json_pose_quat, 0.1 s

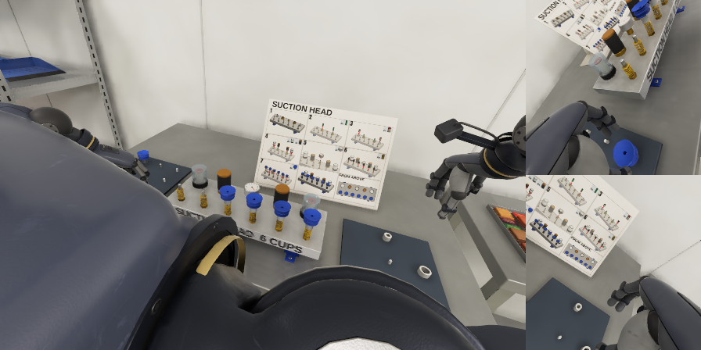R 489 -443 207, 0 0 -100, 100 -2 0, 52, tips 15 13 124, 24 80 126, 6 80 126, -10 40 66, -21 39 60. L 413 288 67, 0 0 -100, -76 66 0, 49, tips 15 -15 124, 24 -79 126, 6 -78 125, -10 -40 66, -22 -40 59. Base. Camera 20 -189 489, 81 21 -55, 30 -95 8
{"right": {"position": [0.489, -0.443, 0.207], "rotation": [0.000, -0.715, -0.699, -0.001], "gripper": 0.052, "thumb": [0.015, 0.013, 0.124], "index": [0.024, 0.080, 0.126], "middle": [0.006, 0.080, 0.126], "ring": [-0.010, 0.040, 0.066], "little": [-0.021, 0.039, 0.060]}, "left": {"position": [0.413, 0.288, 0.067], "rotation": [0.001, 0.415, -0.910, 0.002], "gripper": 0.049, "thumb": [0.015, -0.015, 0.124], "index": [0.024, -0.079, 0.126], "middle": [0.006, -0.078, 0.125], "ring": [-0.010, -0.040, 0.066], "little": [-0.022, -0.040, 0.059]}, "base": [0.000, 0.000, 0.000]}

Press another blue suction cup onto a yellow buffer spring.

{"right": {"position": [0.489, -0.442, 0.207], "index": [0.024, 0.079, 0.126], "middle": [0.006, 0.079, 0.126], "little": [-0.022, 0.039, 0.059]}, "left": {"position": [0.413, 0.288, 0.065], "middle": [0.006, -0.079, 0.125], "little": [-0.021, -0.039, 0.059]}}
